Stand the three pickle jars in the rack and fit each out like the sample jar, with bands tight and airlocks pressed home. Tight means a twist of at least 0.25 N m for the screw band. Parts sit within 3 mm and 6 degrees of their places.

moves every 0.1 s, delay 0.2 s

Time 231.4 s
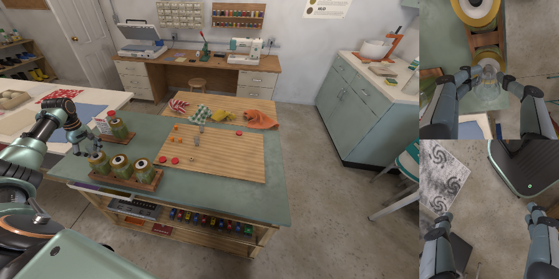C544 R568738199492597478454516587126t500425646i512574647m488574647e547620165 L362642378499600501456500410023t500520644i512480646m488480646e384583301

L501502498
L501502498
L500503499
hold
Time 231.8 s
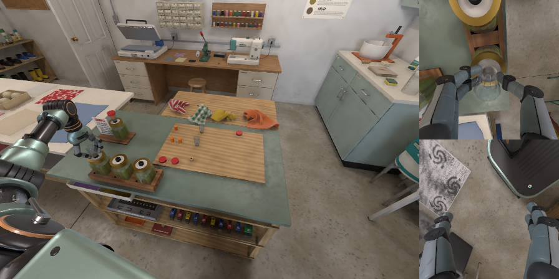C544 R568738200492597478454516587126t500425646i512574647m488574647e547620165 L362643378499600501456501410023t500520644i512480646m488480646e384584301

hold
hold
L500501498
L500500498
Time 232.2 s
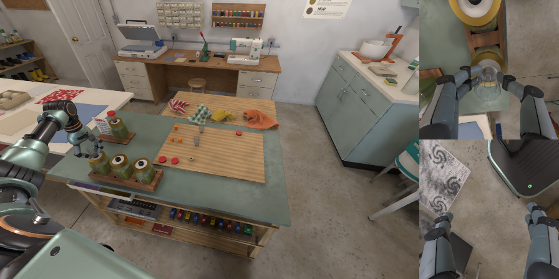C544 R568738200492597478454516587126t500425646i512574647m488574647e547620165 L362643379499600501456501410023t500520644i512480646m488480646e384584302

L500498499
L500497499
L500496498
L500495498
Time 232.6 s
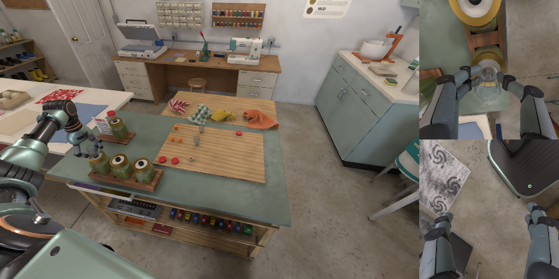C544 R568738199492597478454516587126t500425646i512574647m488574647e547620165 L362643378499600501456501410023t500521644i512480646m488480646e384584301

hold
hold
hold
L501498498
hold
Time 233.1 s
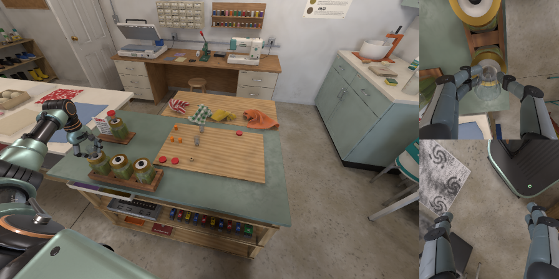C544 R568738199492597478454516587126t500425646i512574647m488574647e548620164 L362643378499600501456500410023t500521644i512480646m488480646e384584301

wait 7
Lt500485494i500513495m500512496
Lt500501500i500501500m500501500
Lt500501500i500499500m500499500
Lt500502500i500498500m500498500
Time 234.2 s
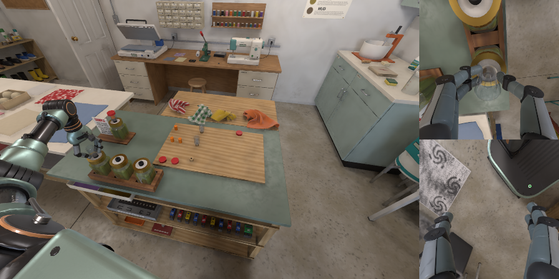C544 R568738199492597478454516587126t500425646i512574647m488574647e547620164 L362643378499600501456500410025t500522645i512479646m488479646e384584301

L500499499t500503500i500497500m500497500
Lt500508500i500492500m500493500
Li500491500m500492500
Li500494500m500494500
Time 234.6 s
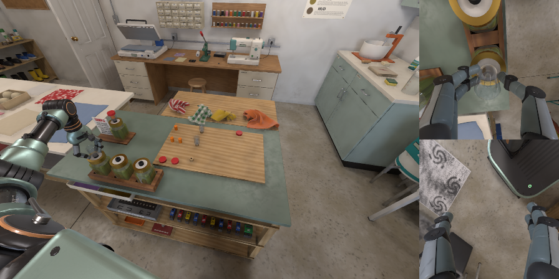C544 R568738199492597478454516587126t500425646i512574647m488574647e547620165 L362643378499600501456500410034t500526645i512475647m488475646e384584301

Li500498500
Lt500501501
L501491498
L501477498
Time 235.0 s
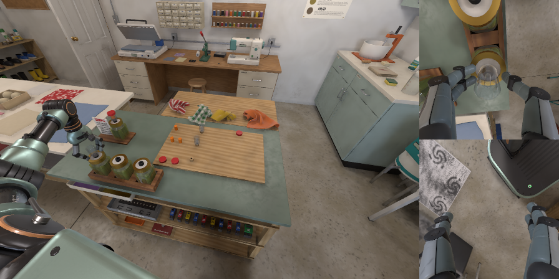C544 R568738199492597478454516587126t500425646i512574647m488574647e547620165 L362643378499600501456500410045t500531645i512469647m488469646e384584301

L501464498500499501500
L503458499500498501500
L505465500500495500500
L508484498500493500500
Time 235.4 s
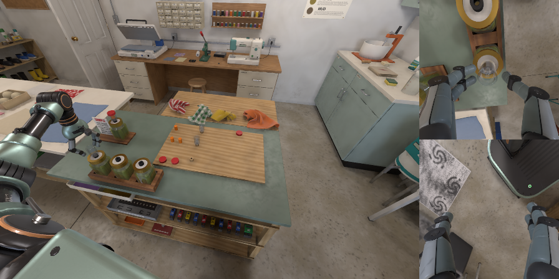C544 R568738199492597478454516587126t500425646i512574647m488574647e548620165 L362631378498600501457500410045t500532646i512469647m488469646e382579301

L508498497500494501500
hold
L502499499500499500500
hold
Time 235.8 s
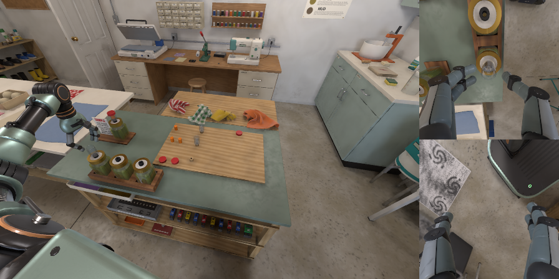C544 R568738199492597478454516587126t500425646i512574647m488574647e547620165 L365627377497600501464499407045t500532646i512469647m488469646e380577300

hold
B503498496
B510491486
B520481472
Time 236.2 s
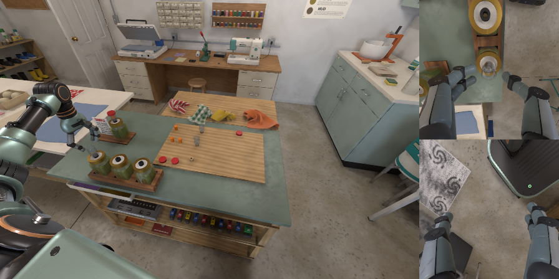C544 R568738200492597478454516587126t500425646i512574647m488574647e548620165 L365627378497600501464500407045t500532646i512469647m488469646e381577300

B529471458
B537464447
B542458439
L503498500 B544457436
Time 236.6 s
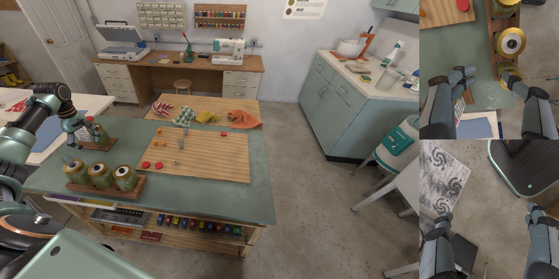C544 R569738200492597478454516587126t500425646i512574647m488574647e550620165 L366627378498600501464500407045t500532646i512469647m488469646e382577301

B542458439
B539461442
B531469453
B524477464
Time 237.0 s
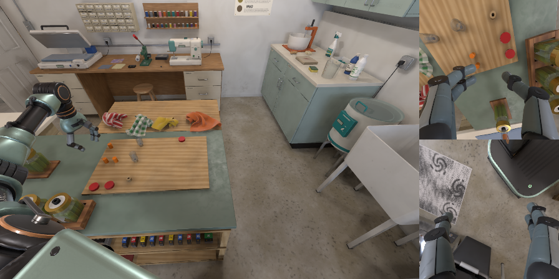C544 R567738199492597478454516587126t500425646i512574647m488574647e546620163 L364627377497600500464499407045t500532646i512469647m488469646e379577299

B514487480
hold
hold
hold
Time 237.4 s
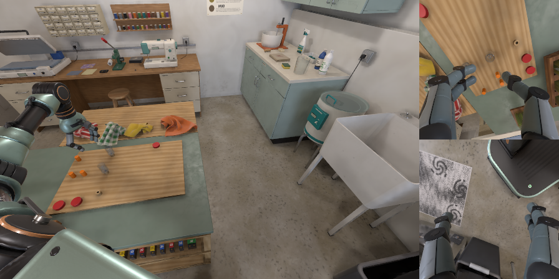C544 R567738199491597478454516587126t500425646i512574647m488574647e545620163 L364626377497600500464499407045t500532646i512469647m488469646e378576299

hold
hold
hold
hold
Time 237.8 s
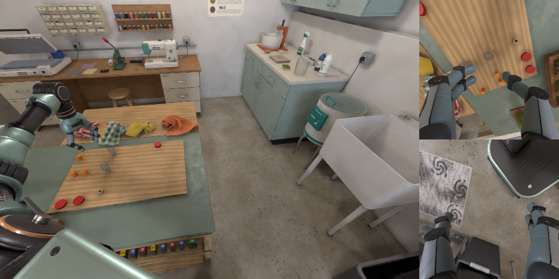C544 R568738200492597478454516587126t500425646i512574647m488574647e548620165 L365627377498600501464500407045t500532646i512469647m488469646e381577300

hold
hold
hold
L501515499
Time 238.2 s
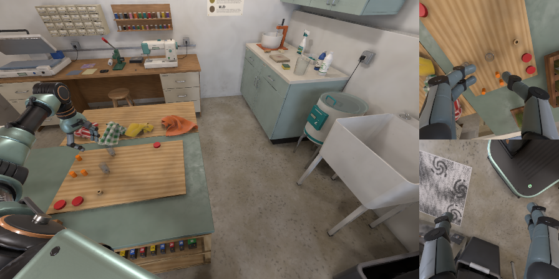C544 R568738199492597478454516587126t500425646i512574647m488574647e547620165 L365627377497600500464499407045t500532646i512469647m488469646e380577300

L501532500
L500546499
L498550499500499500500
L498553498
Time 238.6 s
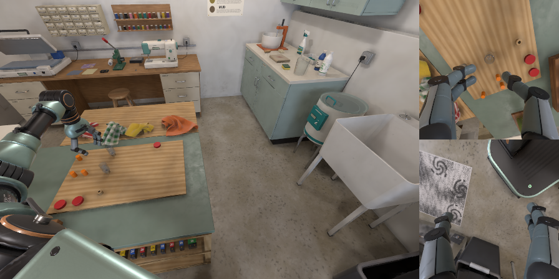C544 R568738200492597478454516587126t500425646i512574647m488574647e547620165 L365636378497600501464500407045t500532646i512469647m488469646e381580300

L498551499
L499547499
L501541499
L502530499
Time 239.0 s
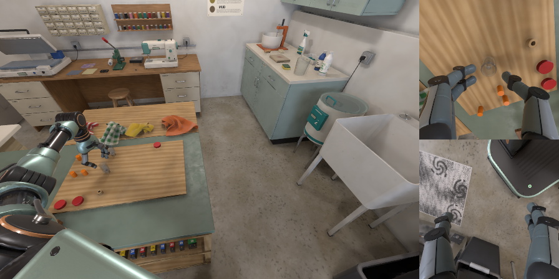C544 R568738199492597478454516587126t500425646i512574647m488574647e548620165 L364659377498600500465499406045t500532646i512469647m488469646e388590302

L501520499
L500510499500500500500
hold
L501499499
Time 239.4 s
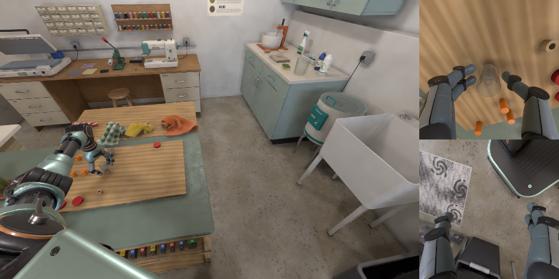C544 R568738199492597478454516587126t500425646i512574647m488574647e547620165 L364671377498600500465499406045t500532646i512469647m488469646e395595305

hold
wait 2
Lt500491500i500508500m500508500
Lt500487500i500512500m500512500
Li500512500m500512500
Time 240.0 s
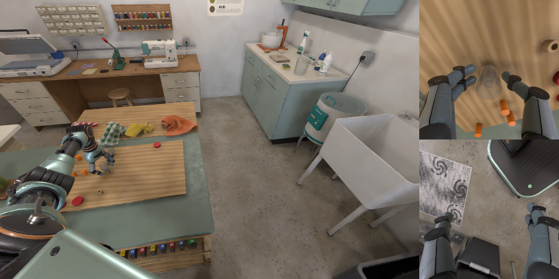C544 R568738199492597478454516587126t500425646i512574647m488574647e547620165 L364672377498600500465499406044t500531646i512469647m488469646e395595305

Li500505500m500505500
Lt500493498i500504499m500504499
Lt500481492i500512495m500513495
Lt500472487i500520492m500520492
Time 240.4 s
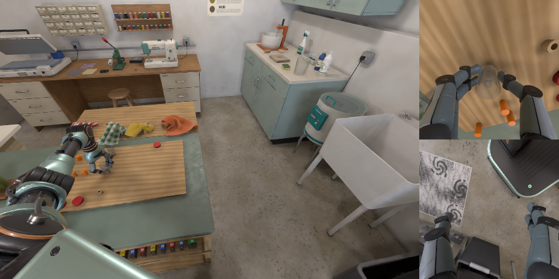C544 R568738199492597478454516587126t500425646i512574647m488574647e547620165 L364671377498600500465499406027t500523647i512479647m488478647e395595305

Lt500474488i500518493
Li500518493
hold
Lt500475488m500520492
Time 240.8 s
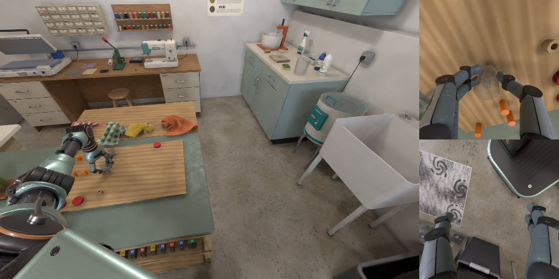C544 R568738199492597478454516587126t500425646i512574647m488574647e547620165 L364672377498600500465499406024t500520645i512480646m488479646e395595305

Li500519493
hold
hold
Lt500474488i500520492m500521492
L501498500
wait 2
L501483500
L500467500501499500500
L495454499501496500500
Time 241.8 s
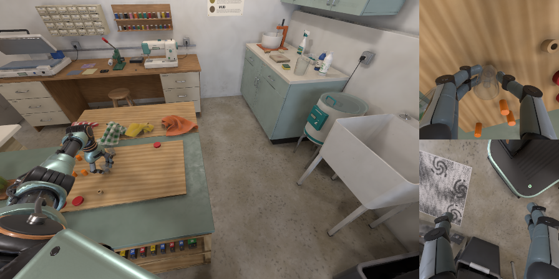C544 R568738199492597478454516587126t500425646i512574647m488574647e547620165 L364671377498600500465499406024t500520645i512480646m488479646e394595305

L491448497500493500500
L488446498500492500500
L488448499501492499500
L489455499501492499500
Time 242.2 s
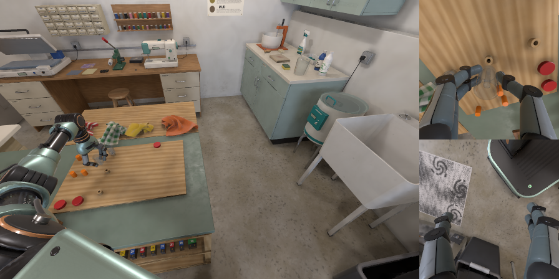C544 R568738199492597478454516587126t500425646i512574647m488574647e547620165 L361652377497600501472500404024t500520645i512480646m488479646e385586301

L492466499500494500500
L496481499
hold
hold
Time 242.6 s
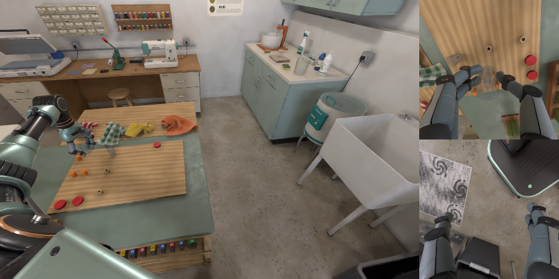C544 R568738200492597478454516587126t500425646i512574647m488574647e548620165 L357635377498600501481501402024t500520645i512480646m488479646e382580302

L501499499
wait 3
L501499498
hold
hold
